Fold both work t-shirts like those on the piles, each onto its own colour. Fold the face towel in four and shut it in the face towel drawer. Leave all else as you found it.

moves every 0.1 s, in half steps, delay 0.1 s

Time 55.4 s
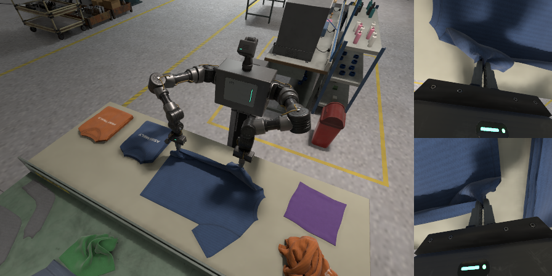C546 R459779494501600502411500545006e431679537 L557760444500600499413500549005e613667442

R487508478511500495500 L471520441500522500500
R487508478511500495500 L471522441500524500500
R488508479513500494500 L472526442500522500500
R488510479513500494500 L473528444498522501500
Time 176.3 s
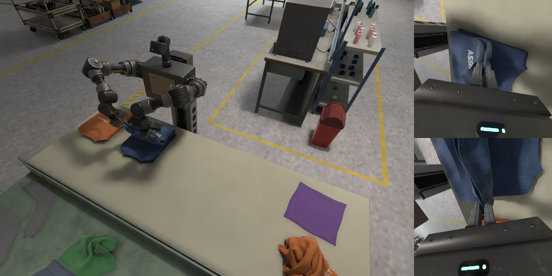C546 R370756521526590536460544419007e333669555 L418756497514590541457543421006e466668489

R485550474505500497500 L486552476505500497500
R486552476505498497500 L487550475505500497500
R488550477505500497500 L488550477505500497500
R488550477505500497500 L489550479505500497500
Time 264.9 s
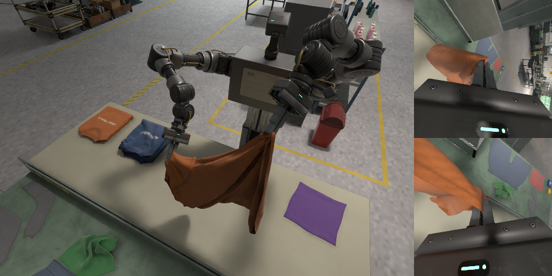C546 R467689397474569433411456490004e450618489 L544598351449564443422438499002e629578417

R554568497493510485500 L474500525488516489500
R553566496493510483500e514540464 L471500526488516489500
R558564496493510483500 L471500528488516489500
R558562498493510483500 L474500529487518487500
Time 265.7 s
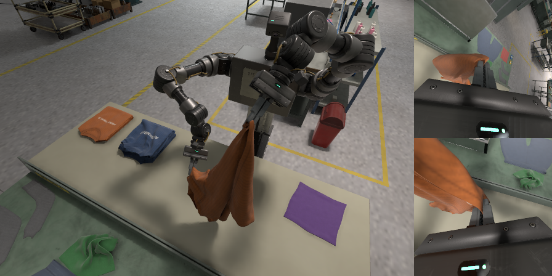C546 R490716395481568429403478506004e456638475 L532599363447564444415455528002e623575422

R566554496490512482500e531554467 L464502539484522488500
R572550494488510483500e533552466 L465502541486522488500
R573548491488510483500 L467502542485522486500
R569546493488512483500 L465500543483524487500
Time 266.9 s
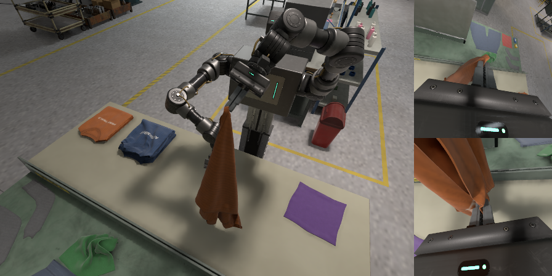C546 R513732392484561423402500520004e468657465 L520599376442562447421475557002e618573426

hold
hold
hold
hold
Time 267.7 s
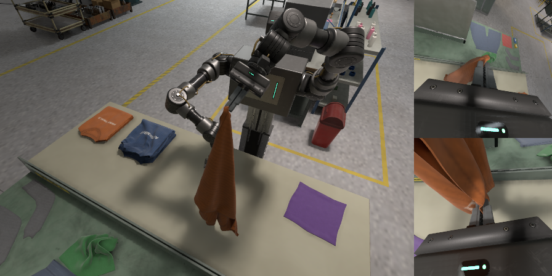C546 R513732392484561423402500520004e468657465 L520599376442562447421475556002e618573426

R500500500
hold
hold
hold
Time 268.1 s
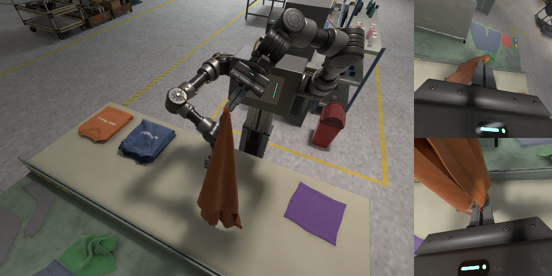C546 R513732392484561423402500520004e468657465 L520599376442562447421475556002e618573426

hold
hold
hold
hold
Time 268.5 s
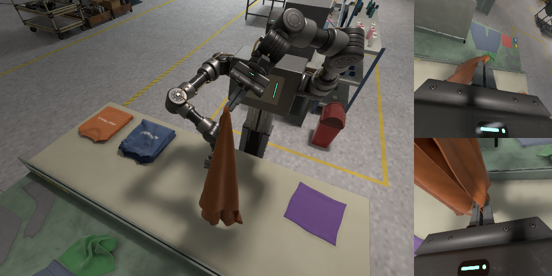C546 R513732392484561423402500520004e468657465 L520599376442562447421475556002e618573426

hold
hold
hold
hold
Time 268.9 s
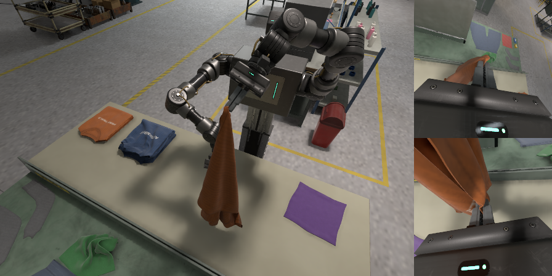C546 R513732392484561423402500520004e468657465 L520599376442562447421475556002e618573426

hold
hold
hold
hold
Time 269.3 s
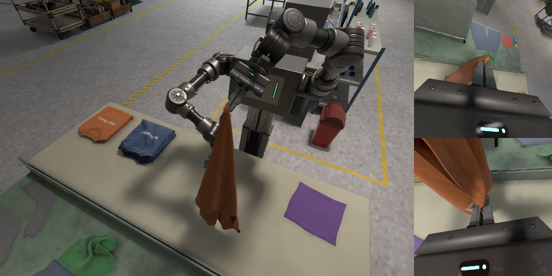C546 R513732392484561423402500520004e468657465 L520599376442562447421475556002e618573426

R500498500500500500504
hold
R500500500500500500507
hold
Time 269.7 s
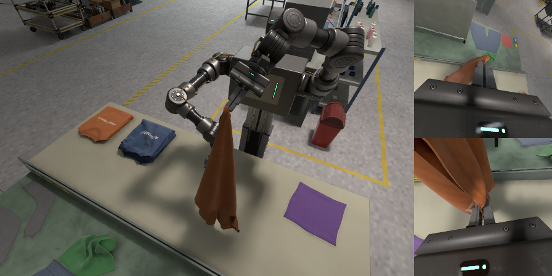C546 R513732392484561423402500520011e468657465 L520599376442562447421475556002e618573426

hold
hold
R501498502500500500505
hold
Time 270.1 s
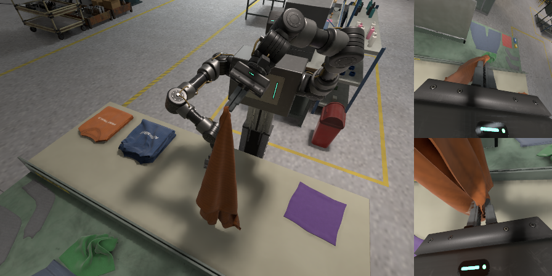C546 R513732392484562423402500520016e468657465 L520599376442562447421475556002e618573426

hold
R500500500
R500500500500500500506
R501498502
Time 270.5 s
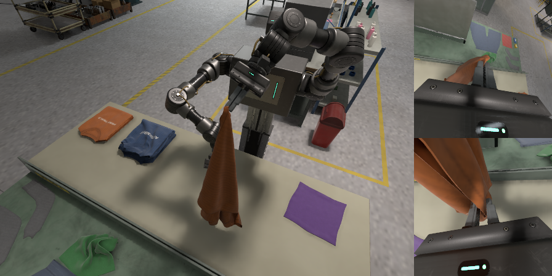C546 R513732392484562423402500520022e468657465 L520599376442562447421475556002e618573426

R499496509
R497492518
R497492518
hold
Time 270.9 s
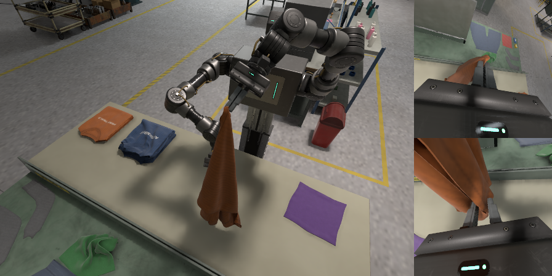C546 R513731395484562423402500520022e467657466 L520599376442562447421475557002e618573426

R501498502500500500505
R502500499
hold
R500500500500500500496
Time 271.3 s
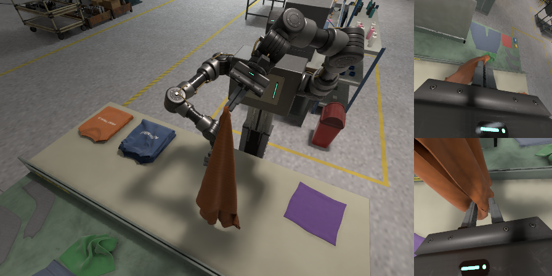C546 R513731395484562423402500520027e467657466 L520599376442562447421475556002e618573426

R501500502
hold
hold
hold
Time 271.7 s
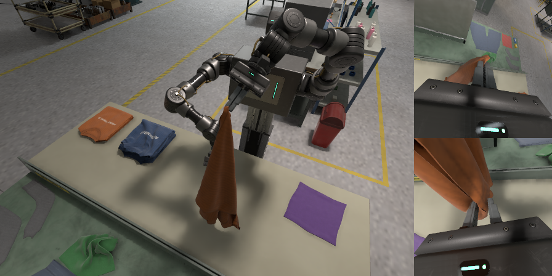C546 R513731395484562423402500520023e466657466 L520599376442562447421475557002e618573426

hold
hold
hold
R500498500500500500504
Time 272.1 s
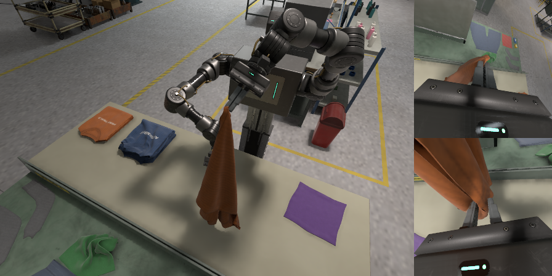C546 R513731395484562423402500520023e467657466 L520599376442562447421475556002e618573426

hold
hold
R500500500500500500496
R500500500500500500497
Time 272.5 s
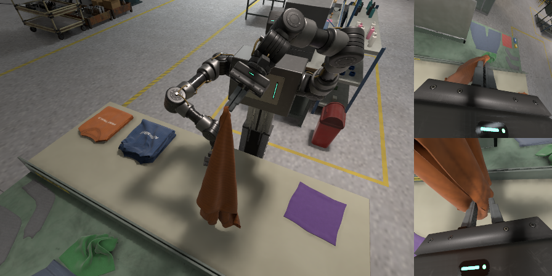C546 R513731395484562423402500520023e467657466 L520599376442562447421475556002e618573426

hold
hold
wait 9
R501500502
R501500508
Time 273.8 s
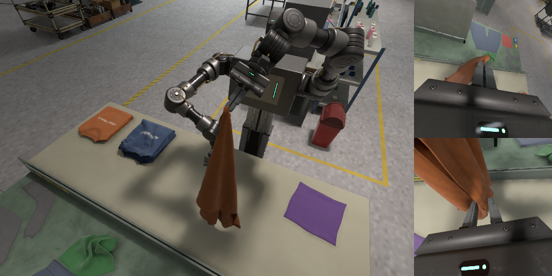C546 R513731395484562423402500520024e466657466 L520599376442562447421475556002e618573426

R498500513
R497500518
R497502518
hold
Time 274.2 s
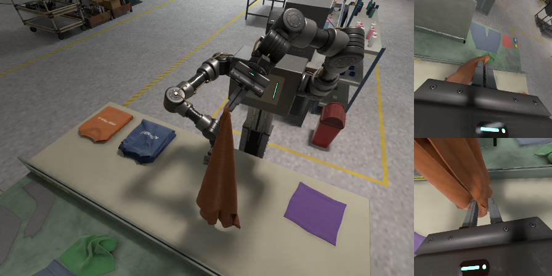C546 R512731398484562423402500520024e465657467 L520599376442562447421475557002e618573426

R499500504
hold
hold
hold
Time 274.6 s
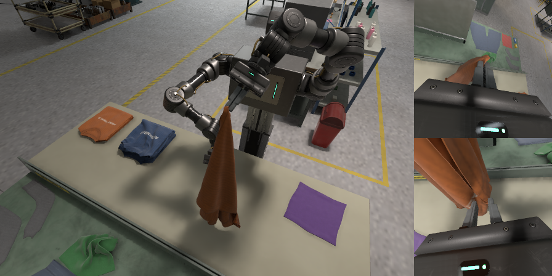C546 R512731398484562423402500520024e465657467 L520599376442562447421475556002e618573426

hold
hold
hold
hold
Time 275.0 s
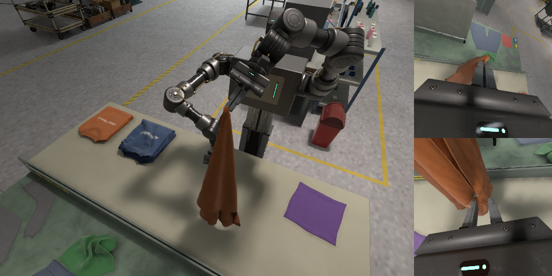C546 R512731398484562423402500520024e465657467 L520599376442562447421475556002e618573426

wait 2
R495500504498494501500
R490500507498486501500
R485500507498482501500e467474527
R489498504497480499500e469474527
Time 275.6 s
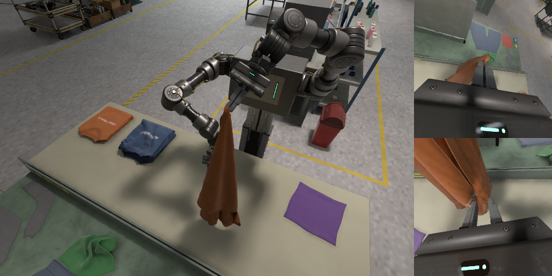C546 R510731399491561421401500511024e461654471 L520599376442562447421475557002e618573426

R495500497497480499500e473482521
R498500492496480499503
R502502487496480501500
R501502483498482501497e487512517
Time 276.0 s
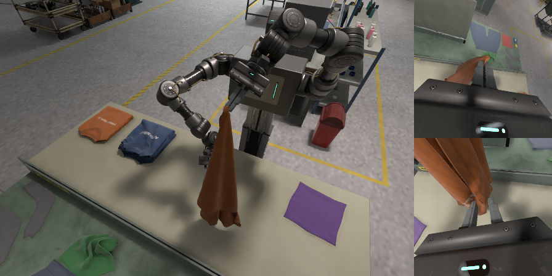C546 R510732397501559419400500498027e457652475 L520599376442562447421475557002e618573426

R502502487e491514511
R501502496497496499500e496508506
Re498500501
hold
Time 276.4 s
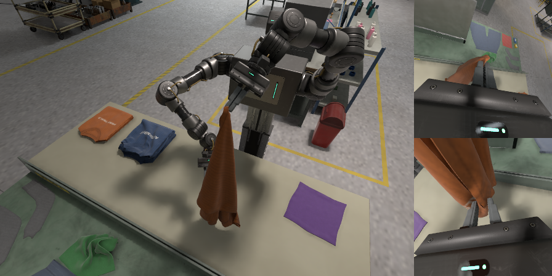C546 R510732396504558419400500495022e456654476 L520600376442562447421475557002e618573426

hold
hold
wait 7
R500500500500500500494
hold
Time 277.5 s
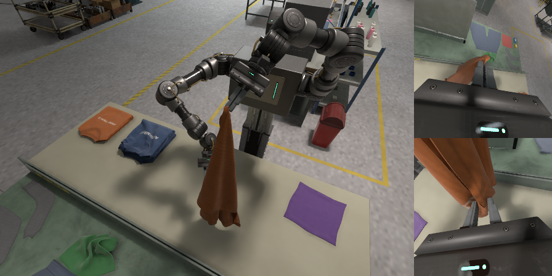C546 R510732396504558419400500495022e456654476 L520599376442562447421475557002e618573426

hold
hold
R500498500500500500497
hold
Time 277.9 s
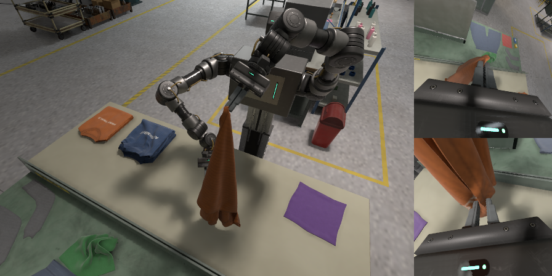C546 R510732396504558419400500495013e456654476 L520599376442562447421475556002e618573426

hold
R500500500
R500500500500500500496
hold
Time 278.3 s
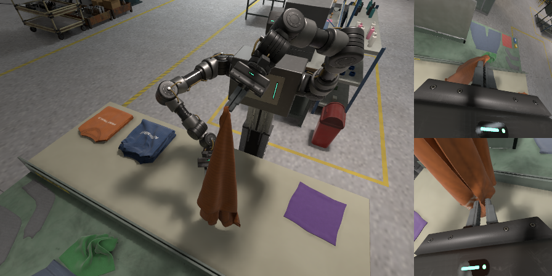C546 R510732396504558419400500495007e456654476 L520599376442562447421475556002e618573426

hold
R500500500
R500500500500500500497
R502500499
R502500499
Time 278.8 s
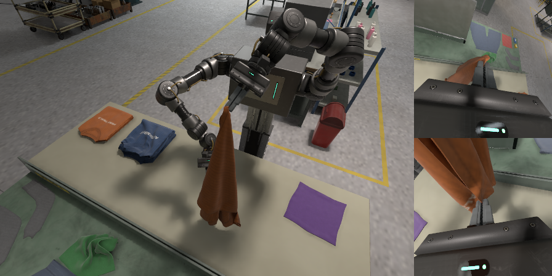C546 R510732396504558419400500495003e456654476 L520599376442562447421475557002e618573426

R501500497
hold
hold
hold
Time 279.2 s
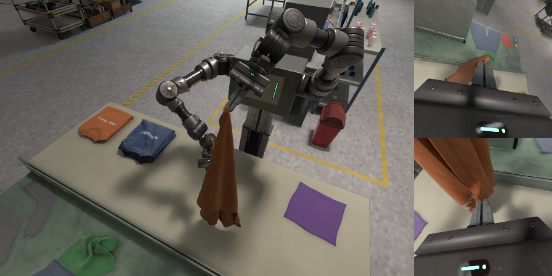C546 R510732395504558419400500495003e456654476 L520599376442562447421475556002e618573426

hold
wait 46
R481486506501502510500 L508496491503496503500
R462472512504502520500 L517496482506490506500
R452462513505504523500 L522496476509486508500
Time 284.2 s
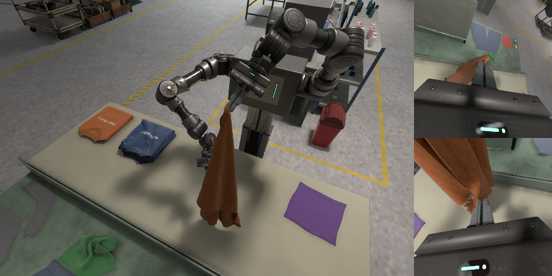C546 R506730397500559420400494495003e455650476 L521599375443562447420472554002e618573426

R452462513504504524500 L524496476509484508500
R452462515504504524500 L521496474509486508500
R454464515505504523500 L519496475509486508500
R470474510505502515500 L512496484
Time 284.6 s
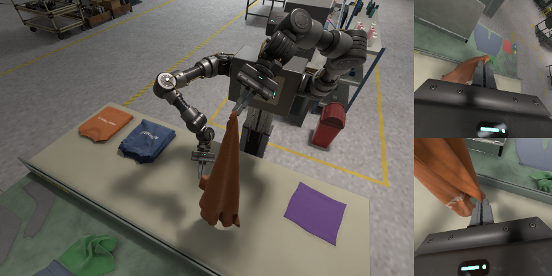C546 R496722400488561422403477497003e454641477 L525598369445563445417464542002e620574424

L506498494503496503500
hold
hold
hold
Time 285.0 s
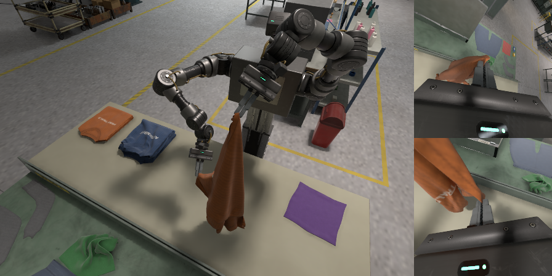C546 R495721400487561422403476497003e454640477 L526598369445563445417463541002e620575424

hold
hold
R503502501
hold
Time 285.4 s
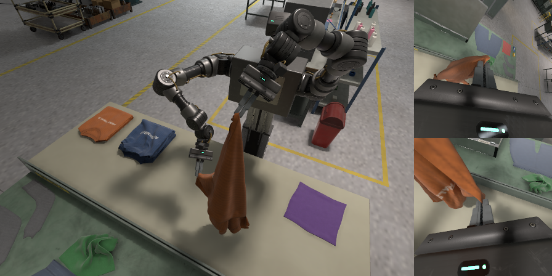C546 R495721400487561422403476497003e454640477 L526598369445563445417463541002e620575424

hold
hold
hold
hold
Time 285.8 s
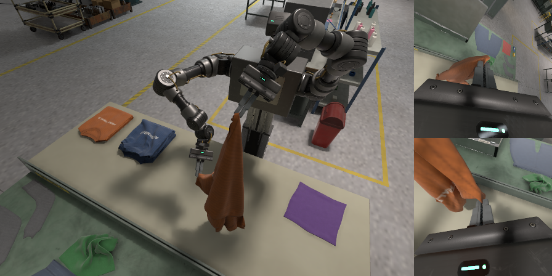C546 R495721400487561422403476497003e454640477 L526598369445563445417463541002e620575424

hold
hold
hold
hold
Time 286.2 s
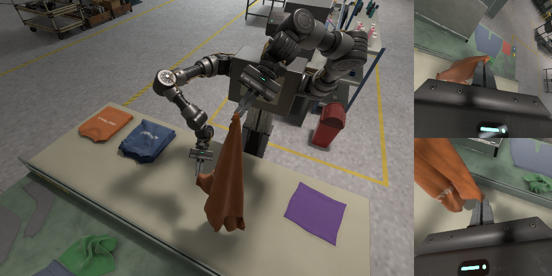C546 R495721400487561422403476497003e454640477 L526598369445563445417463541002e620575424

hold
hold
hold
hold
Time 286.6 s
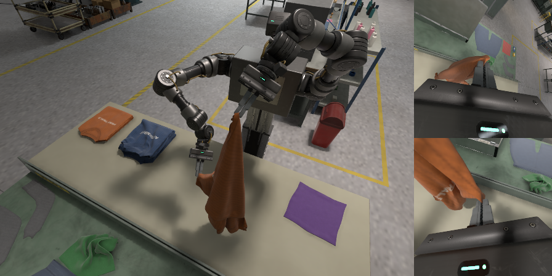C546 R495721400487561422403476497003e454640477 L526598369445563445417463541002e620575424

hold
hold
hold
hold
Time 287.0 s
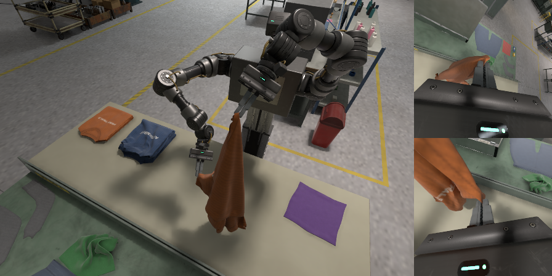C546 R495721400487561422403476497003e454640477 L526598369445563445417463541002e620575424

hold
R491490497501500502500 L507498496503496501500
R479480494503500503500 L515498489506492504500
R468466491506498506500 L526496477509488508500
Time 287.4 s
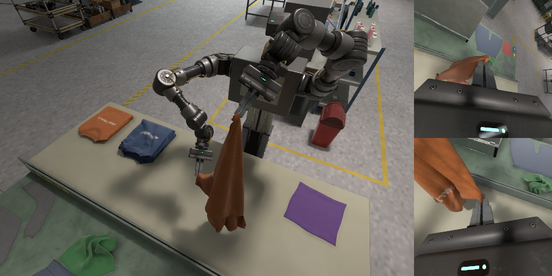C546 R493720399486562423403475497003e454638478 L527598368446563445416461539002e620575423

R459456490509498508500e496448514 L533494471510486512500
R454448487509496510500e495442518 L536494469513484513500
R454446487509496510500 L536494469513482513500
R453444490509496510500 L535496472512482511500
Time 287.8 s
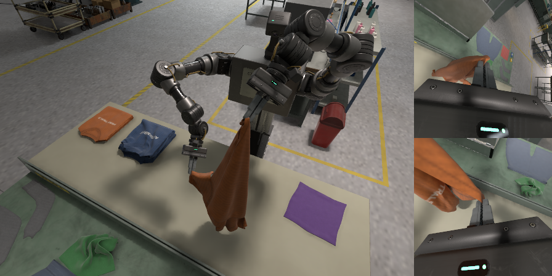C546 R485710397484566426405469493003e453628481 L534598361446564445416452526002e624576420

R453444492509496510500 L531496473510484512500
R454442494507496510500 L529496474510484512500
R458440494506496511500 L527496472512484511500
R460438498504496513500 L527498474512484511500
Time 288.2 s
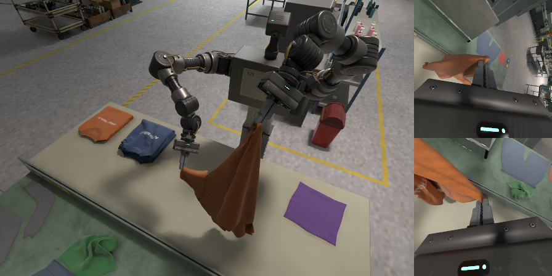C546 R476699396482568429408463488003e452619486 L540597356448564444418444512002e627577418

R456438501504494513500e500454527 L526500475509484510500
R457440503504494513500 L522498478509484510500
R459438505504494513500 L521498481509486510500
R461440504506494513500 L520498483507486510500e511500496
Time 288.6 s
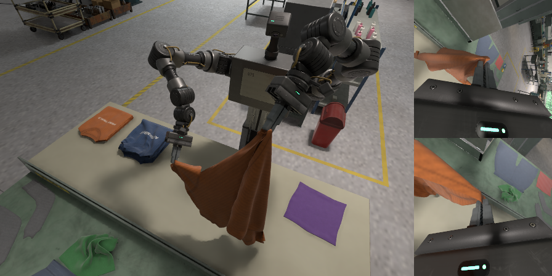C546 R467686396478569430412455483003e452611491 L544597351449565443422438500002e628578417

R463440503506494513500 L522500483507486510500e513498496
R466440505507494515500 L521498481509486510500
R468436504505494515500 L521498481509486510500
R471432501504492513500 L519498481507486508500
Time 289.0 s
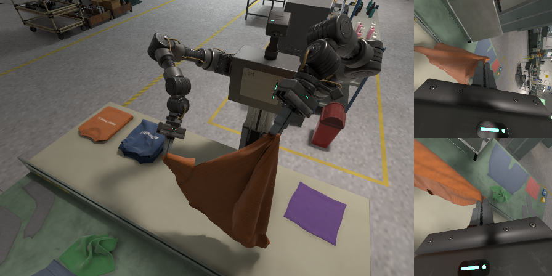C546 R459672397475569432418447477003e453604496 L549597346451565442427433487002e630579416

R472430498504492513500 L520498483507486508500
R478430497506492513500e511474509 L520498483507486510500
R486430494507494515500e512478505 L520500483509486510500
R491428492506494513500e517474501 L519500481507488510500
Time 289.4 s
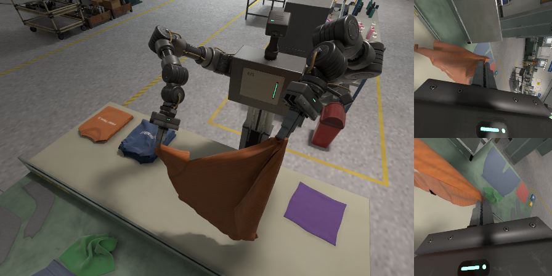C546 R455658396472569434425441470003e455598498 L552597343452565441433430476002e631579415

R493426490504494513500e525466500 L519500479507488508500
R493428490504494513500 L519498479507488508500
R495428491504492513500 L517498482507488508500
R491428492504492513500 L516498484507488510500
